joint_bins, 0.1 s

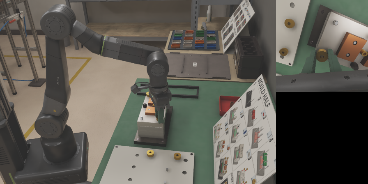R joints 8 23 84 0 72 165, 498 -129 97, 0 0 -100, -11 99 0, 25. Torso joints 354. Camera 349 -964 742, 7 85 -53, 99 -13 -7

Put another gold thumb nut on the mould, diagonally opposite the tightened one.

128 128 128 128 128 128 93 128
